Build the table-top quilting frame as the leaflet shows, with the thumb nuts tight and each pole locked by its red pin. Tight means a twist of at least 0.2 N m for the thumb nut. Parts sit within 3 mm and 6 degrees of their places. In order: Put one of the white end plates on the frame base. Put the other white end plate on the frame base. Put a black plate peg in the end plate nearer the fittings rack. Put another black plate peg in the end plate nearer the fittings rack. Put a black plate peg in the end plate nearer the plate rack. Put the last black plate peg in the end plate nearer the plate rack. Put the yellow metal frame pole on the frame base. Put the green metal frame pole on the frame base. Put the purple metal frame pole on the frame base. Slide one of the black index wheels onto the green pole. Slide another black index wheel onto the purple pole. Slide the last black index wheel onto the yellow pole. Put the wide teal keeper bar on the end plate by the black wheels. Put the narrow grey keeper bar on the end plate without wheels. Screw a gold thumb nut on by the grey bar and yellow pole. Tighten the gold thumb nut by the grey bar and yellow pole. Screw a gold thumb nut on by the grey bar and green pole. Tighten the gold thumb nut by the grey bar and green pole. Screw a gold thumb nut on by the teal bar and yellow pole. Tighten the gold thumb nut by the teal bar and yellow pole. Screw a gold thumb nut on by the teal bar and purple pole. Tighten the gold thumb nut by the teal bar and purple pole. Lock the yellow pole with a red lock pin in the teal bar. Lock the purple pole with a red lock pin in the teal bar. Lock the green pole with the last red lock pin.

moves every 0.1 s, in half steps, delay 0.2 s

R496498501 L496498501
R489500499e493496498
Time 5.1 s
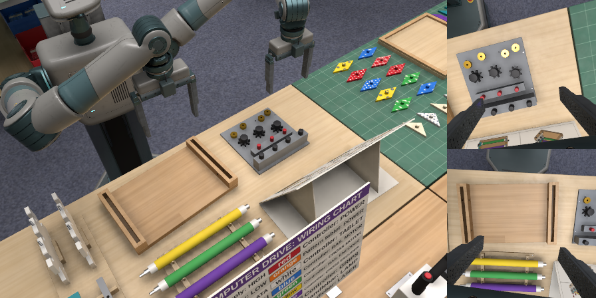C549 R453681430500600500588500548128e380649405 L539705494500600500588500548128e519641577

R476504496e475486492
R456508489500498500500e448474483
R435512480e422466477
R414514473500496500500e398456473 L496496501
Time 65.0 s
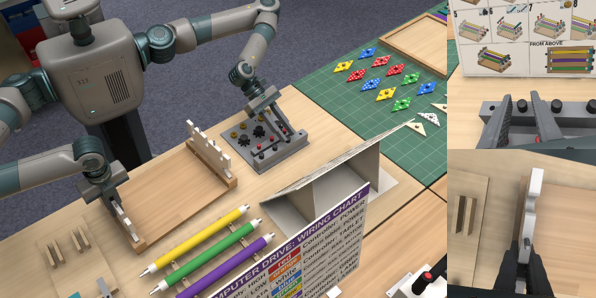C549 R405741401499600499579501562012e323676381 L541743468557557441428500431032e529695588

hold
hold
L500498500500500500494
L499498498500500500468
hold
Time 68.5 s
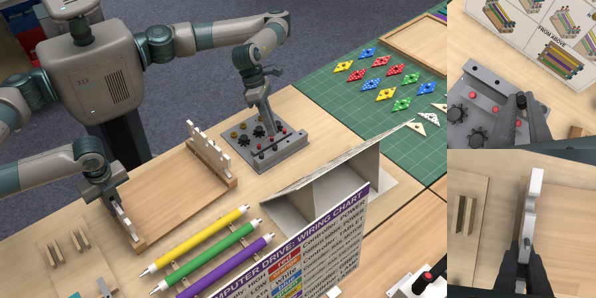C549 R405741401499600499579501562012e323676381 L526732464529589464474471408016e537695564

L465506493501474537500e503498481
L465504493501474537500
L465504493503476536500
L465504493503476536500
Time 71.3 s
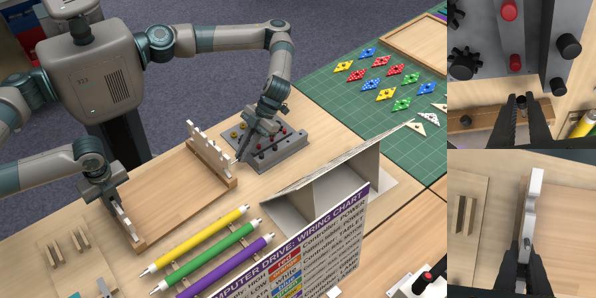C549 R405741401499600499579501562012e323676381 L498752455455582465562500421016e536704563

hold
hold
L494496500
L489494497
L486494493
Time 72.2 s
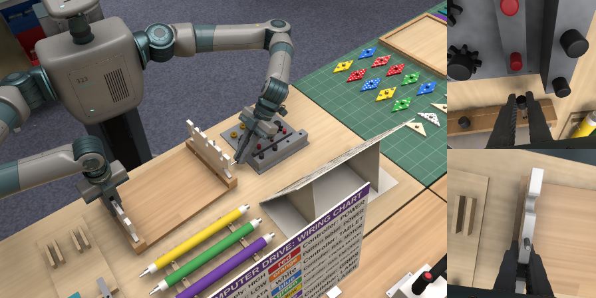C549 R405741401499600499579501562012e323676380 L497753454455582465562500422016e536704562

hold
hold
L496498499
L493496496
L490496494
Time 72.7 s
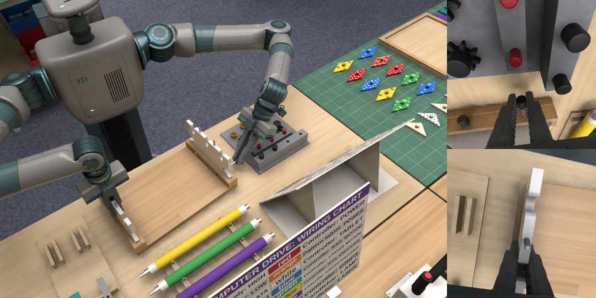C549 R405741401499600499579501562012e323676380 L496753453455582465562500421016e536704562

L488496495
hold
L493496498
L496496499
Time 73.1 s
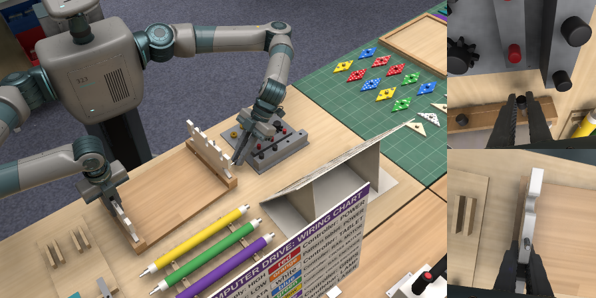C549 R405741401499600499579501562012e323676381 L495753452455582465562500422016e537705560

hold
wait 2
L496496499
L491496496
L488496493
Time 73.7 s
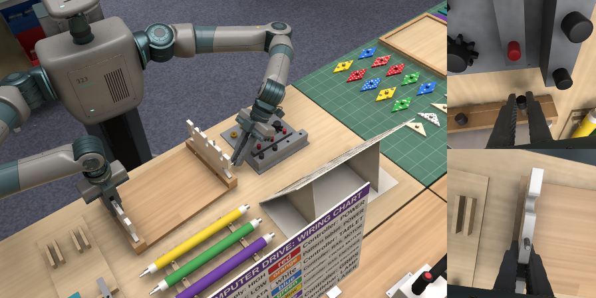C549 R405741401499600499579501562012e323676381 L494753452455582465562500421016e537705560

L488496493
L488496493
L488498493
L491498496498500501500
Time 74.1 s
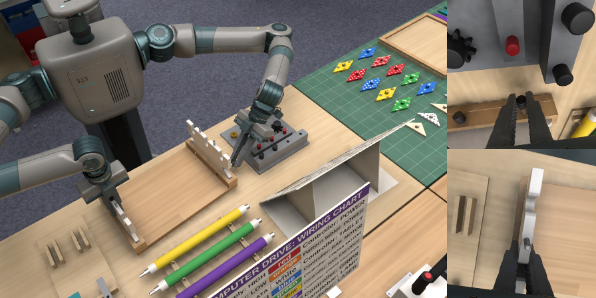C549 R405741401499600499579501562012e323676381 L493753451455582465562500421016e537705558

hold
hold
hold
L493496498
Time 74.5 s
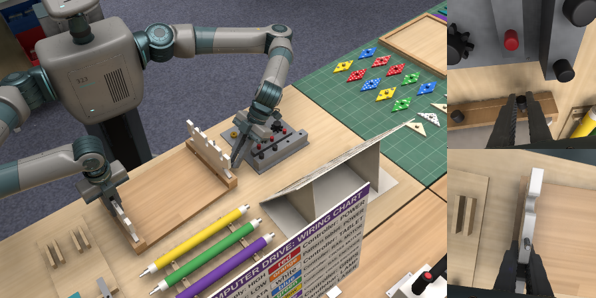C549 R405741401499600499579501562012e323676380 L492753450455582465562500421016e537706557

L490496494
L486496493
L485496491
L486496493
L486496493
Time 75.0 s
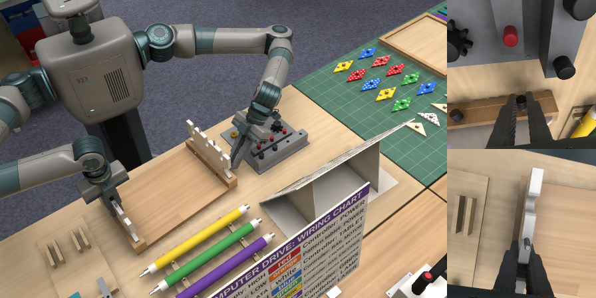C549 R405741401499600499579501562012e323676381 L491753449455582465562500421016e537706556

L488496495
L488494495
L490496494
L490496494
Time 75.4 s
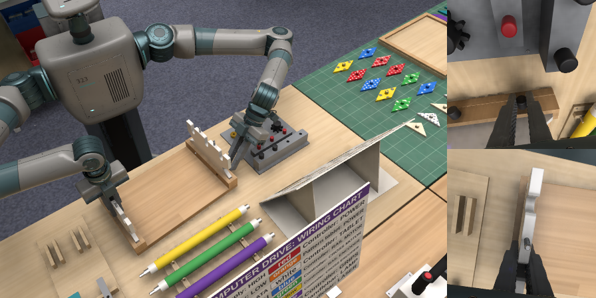C549 R405741401499600499579501562012e323676381 L489753448455582465562500421016e537706554

hold
hold
hold
R502500506501500498524 L496496499500500500516
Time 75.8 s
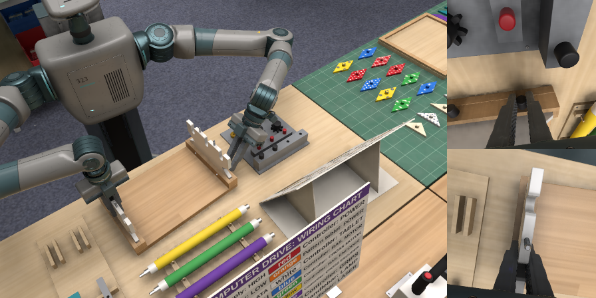C549 R405741401499600499579501562012e323676380 L488753447455582465562500421016e537707553

L496496501
hold
L496500501
hold
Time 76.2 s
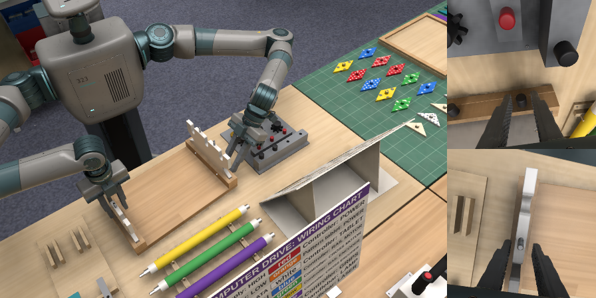C549 R406742402499600499579501562036e324676380 L488753447455582465562500421032e537707553

hold
hold
hold
R496484501 L501486504
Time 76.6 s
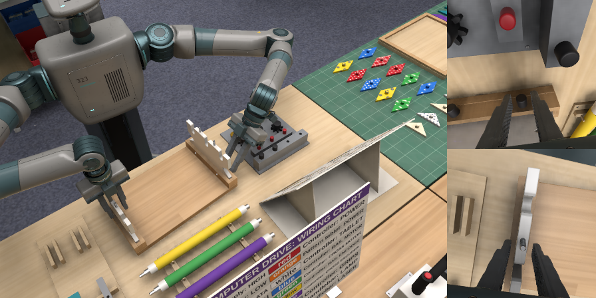C549 R405742402500600500579500562036e323676380 L488753447455582465562500421032e537707553

R496468499 L504472507
R498444499 L512450513
R498426501 L520432520
R499408502 L533422531503498495500
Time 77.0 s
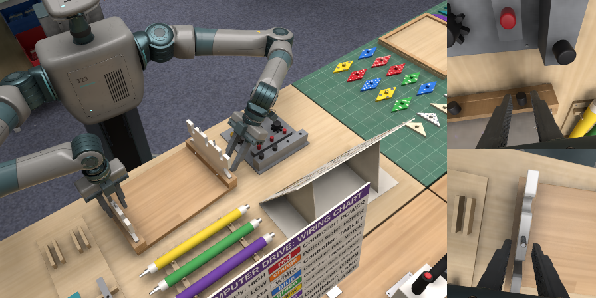C549 R405739402500600500579500562036e323675381 L488751447455582465562500421032e537706553

R499396504 L540420541508496490500
R499392504500502500500e506440515 L548424558516494481500
R500398506502506499500 L554432571521494476500
R504420507504514499500 L557438582524492473500e500456515
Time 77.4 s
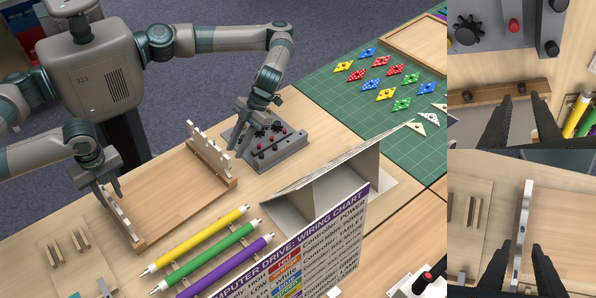C549 R406724402500600500579500562036e323668382 L494738452458584466563500422032e537702556

R507444511506524498500 L558442588525492471500
R514468513506532498500 L560444590527490470500
R516482514508538498500 L561448592527490470506
R519490516508542500500 L561450592526488473500
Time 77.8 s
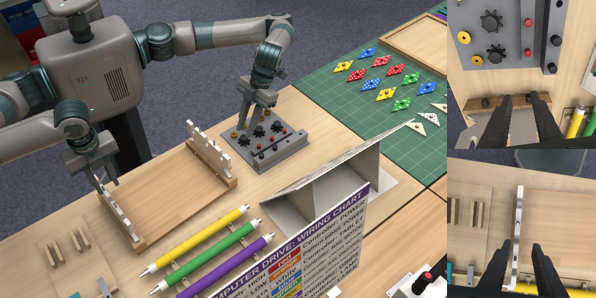C549 R407711403501600502584498554036e324659384 L504728466473593476566500425032e537695560

R519492516510544499500 L560454594523484477500
R517492518510544497500 L558456596520478482500
R519492516510544497500 L554458597519476485504
R519492516510542497500e506490507 L551462592517474487500
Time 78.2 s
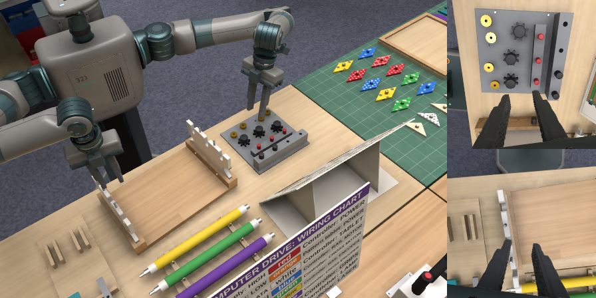C549 R410710405502600507594496533036e326657385 L514721481488599488572500431038e537690564

R519492516510542497500 L544468584515476488500e488486540
R516492514508538498500 L536476567512480491500e489482538
R514492513506534498500 L526480551509486494500e488474534
R511492512506530498500 L518484539507490496503e491474527
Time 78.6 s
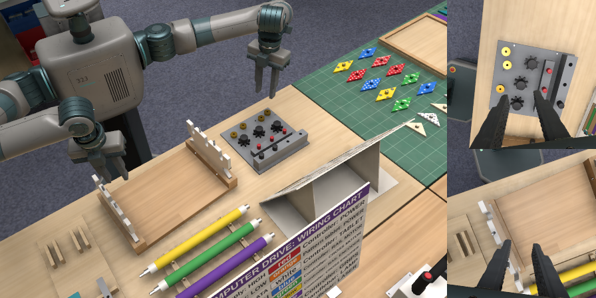C549 R414708408505599511599494508036e327656386 L523715496496600495581500442042e535688572

R514494513508532498500e507500502 L516486531505492497500e491476521
R516494514508536498500 L513488526505494497500
R519494516510540497500 L509490518503496497500e495486512
R519492516510542497500
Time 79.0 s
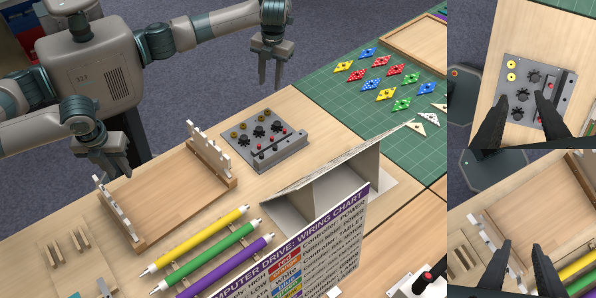C549 R416707410508599514599493489036e328653386 L526713502499600499585500447045e533684578

R518492514510544497500
R518494514510544497500
R520492513510544497500
R519492516510542497500
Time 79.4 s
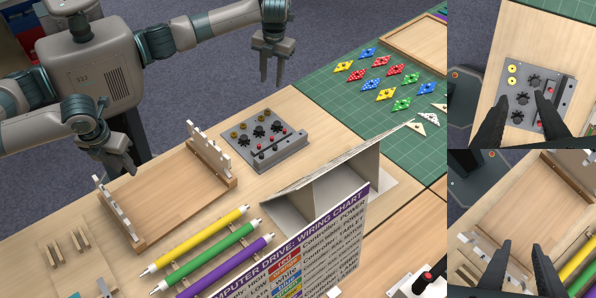C549 R420707412513598516593494465036e328652387 L527712504500600500585500448045e532682579

R519492516510542497500
R519492516508542498500
R520492513508544498500
R520492513508542498500
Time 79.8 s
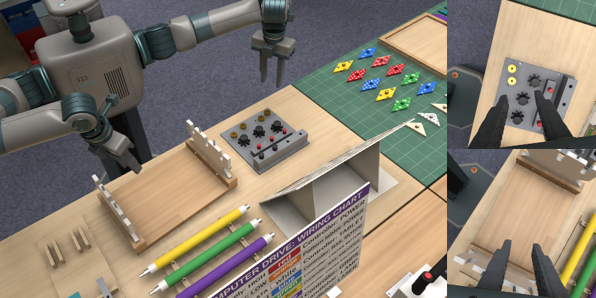C549 R424706415518597518582495443036e328651387 L527712504500600500585500448045e532682579

R513494511508530498500
hold
hold
R498498501
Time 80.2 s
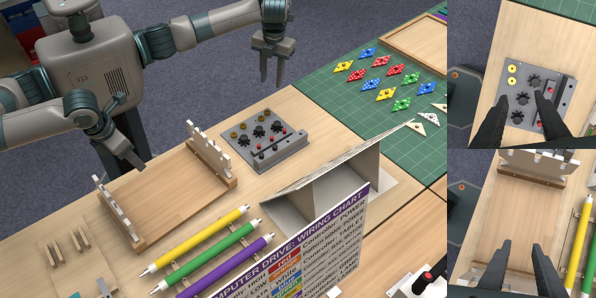C549 R427705417522596518568498426036e329649388 L527712504500600500585500448045e532682579

hold
hold
R505496505502514499500e500490508
R513496509503528497500
R520496513504538493500
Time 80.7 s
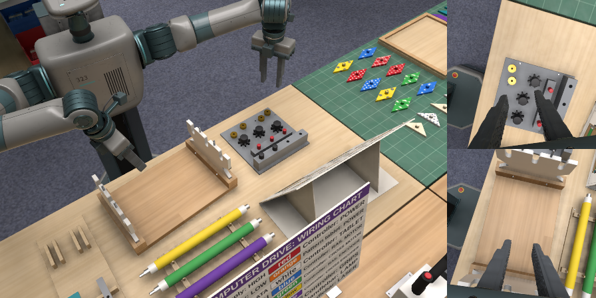C549 R427705417523596518567498425036e329649388 L527712504500600500585500448045e532682579

R522496515503540489500
R524496512500542485500
R523498510500542484500
R523500510498540484500
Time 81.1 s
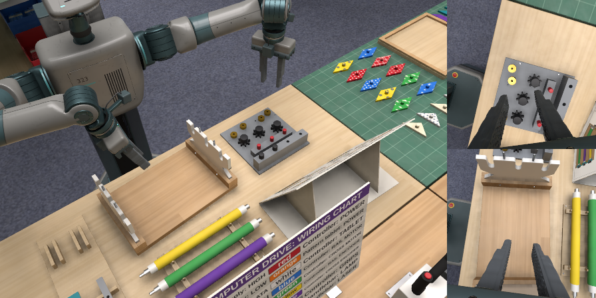C549 R431704419530594515550498413036e328646390 L527712504500600500585500448045e532683579

R523498510497540482500
R523498510497540482500
R523498510497540482500e503462520
R523498510497540482500
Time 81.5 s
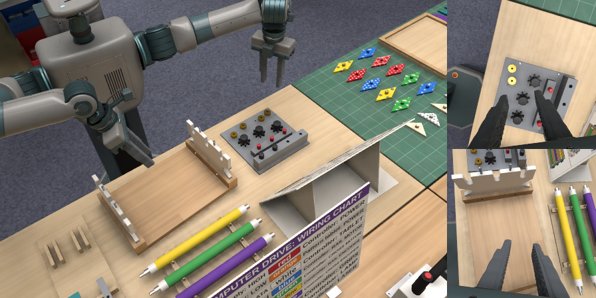C549 R435704420541591505527493404036e326643392 L527712504500600500585500448045e532683579

R523498509497540482500
R521498509497540482500
R521496509497542482500
R521498509497542482500
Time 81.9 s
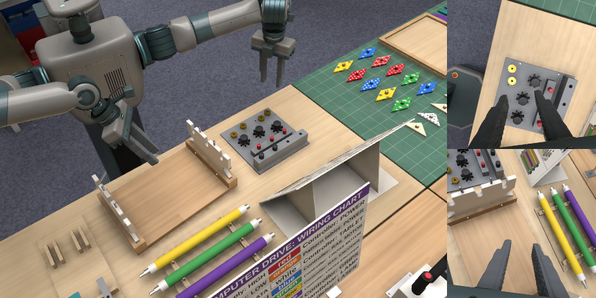C549 R440704422549587493504490401036e327636395 L527712504500600500585500448045e532683579

R521498509495542483500
R521498509496540485500e547464531
R520498507496540485500
R519498510497540482500
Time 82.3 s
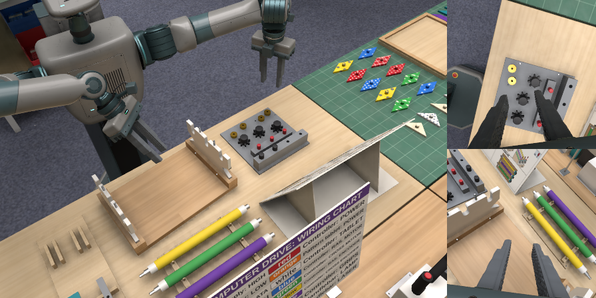C549 R444704423554581479479489403036e332630399 L527712504500600500585500448045e532683579

R519496508497542482500
R519496508497542482500
R519496508497542482500e574476537
R519496508495540483500
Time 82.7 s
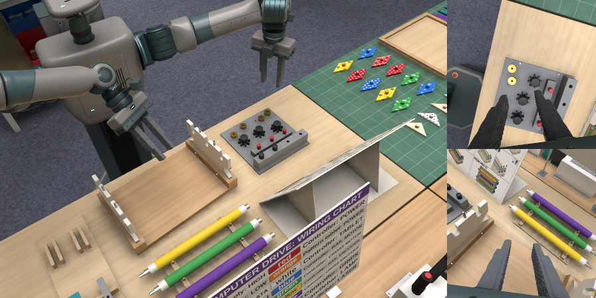C549 R447704424555576465456491411036e341625405 L527712504500600500585500448045e532683579

R517496508495540483500
R515496509496538485500
R515498509498536484500
R512498507498532486500
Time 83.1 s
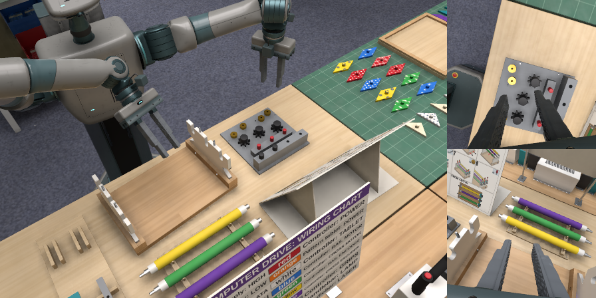C549 R451704425552570451436494424036e353621411 L527712504500600500585500448045e532683579

R508498506497526488500e552492534
R503498505498520492500
R502500506498514494500
hold
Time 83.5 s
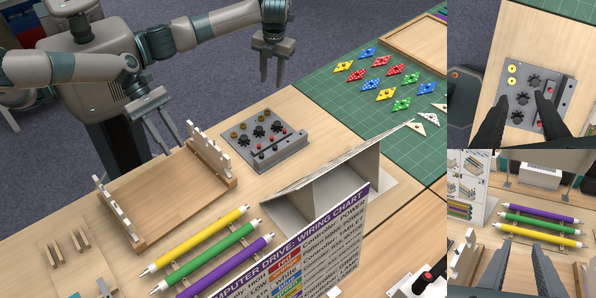C549 R453704426548565441423499436036e363620417 L527712504500600500585500448045e532683579

hold
hold
hold
hold
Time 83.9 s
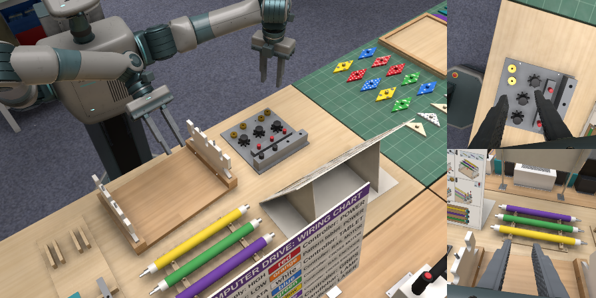C549 R453704427546564439420500440036e367619419 L527712504500600500585500448045e532683579

hold
B500506500
B500517500
B500530500
B500541500
B500550501
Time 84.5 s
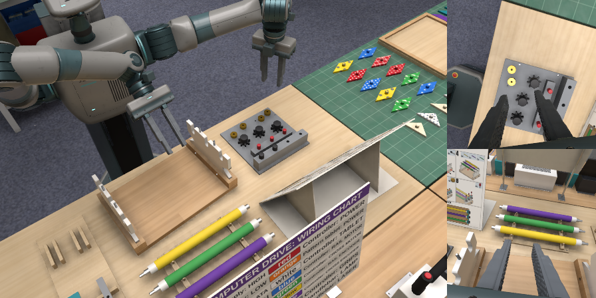C549 R455704428546564439420501440036e369619421 L529711505500600500585500448045e535683580

B500555501
B500557500
B500557500
B500554500
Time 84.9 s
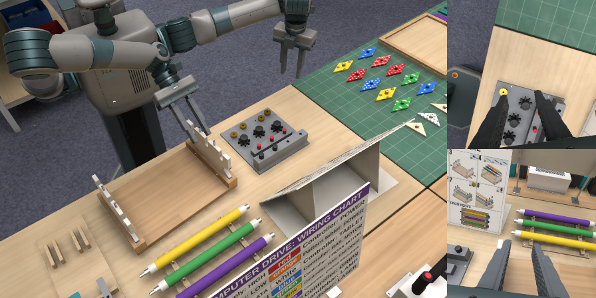C549 R474704438546564439420500440036e387619431 L548712515500600500585500448045e552683591

B500548501
B500540501
B500530500
B500517500
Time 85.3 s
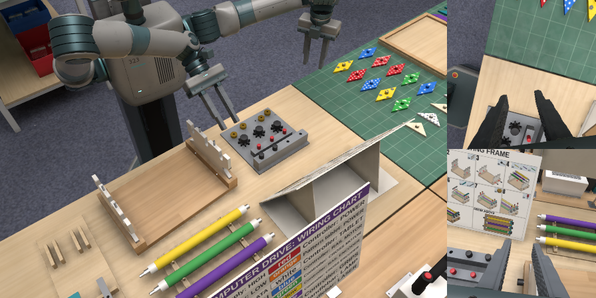C549 R495704450546564439420500440036e407619442 L568712527500600500585500448045e573683601

hold
hold
hold
hold
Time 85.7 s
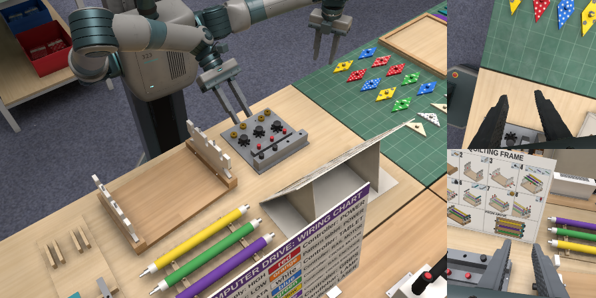C549 R502704454546564439420500440036e414619446 L576712531499600500586500448045e580682605

hold
hold
hold
hold
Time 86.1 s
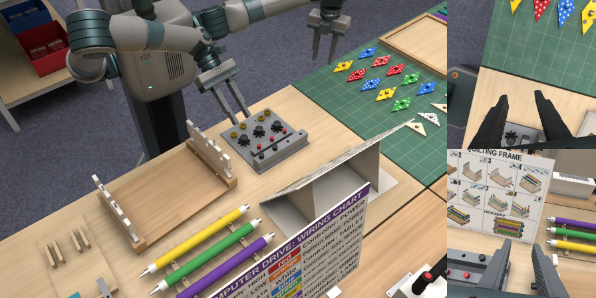C549 R502704453546564439420500440036e415619446 L575712531500600500586500448045e580683606

hold
hold
hold
R507506504
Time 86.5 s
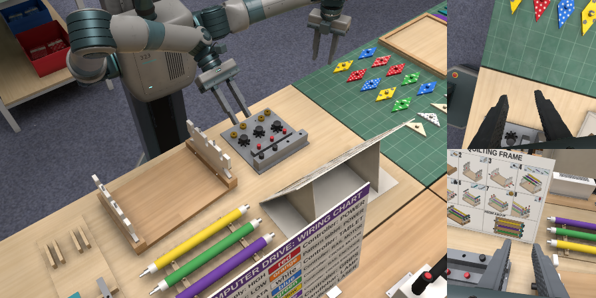C549 R501704453546564439420500440036e415619446 L575712531500600500586500448045e580683606

R519516508498502499500
R535530514497502497500
R550542518495504497500
R564552523495504495500e595540533
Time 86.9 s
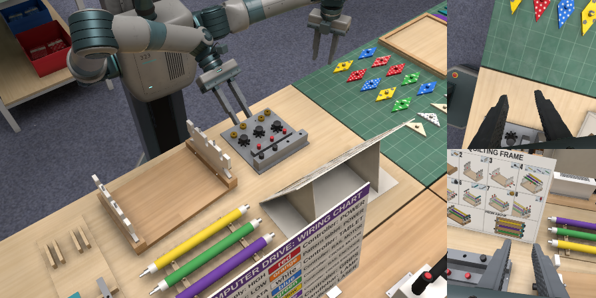C549 R503705454546564439420500440036e416620446 L575712531500600500586500448045e580683606

R573558527493506496500
R574564528492506494500
R571566525492504494503
R561570521495502495500e586560536
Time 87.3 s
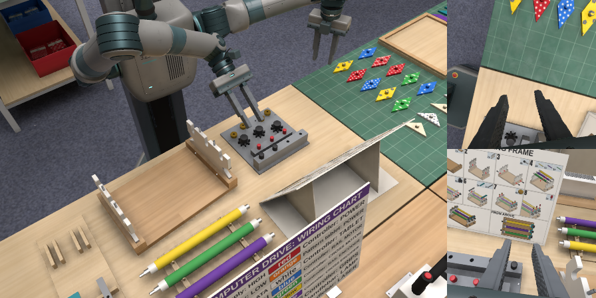C549 R513713457546562436419500442036e431625451 L575712531500600500586500448045e580683606

R547570515497502497494
R534564510e555566504
R522556505e541576483
R515544500499500498500e528572474
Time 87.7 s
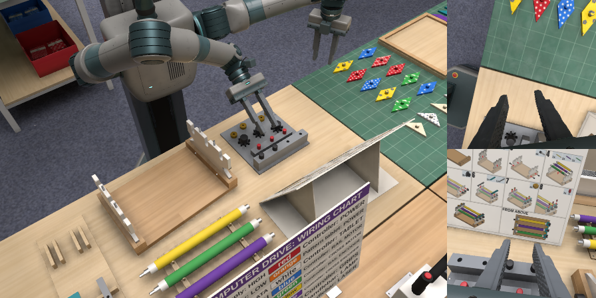C549 R524725461545558432417500444035e446635457 L575712531500600500586500448045e580683606

R508532498e518560475
hold
R501506502
hold
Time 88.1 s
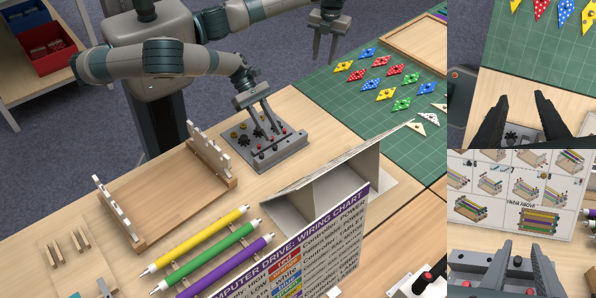C549 R528734461545558432417500445033e451646454 L575712530500600500586500448045e580683606

hold
hold
R499510498
R503524495e509538485
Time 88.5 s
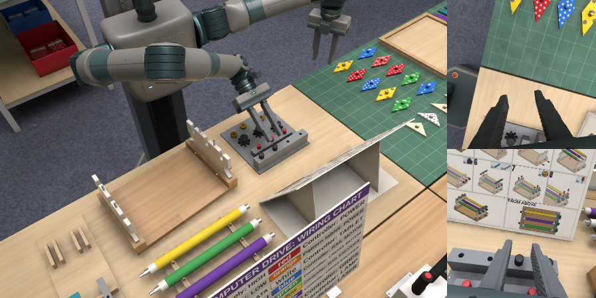C549 R528735461545558432417500445033e452648453 L575712531500600500586500448045e580683606

R504534491e512560474
R504538491
R502534491
R499530496
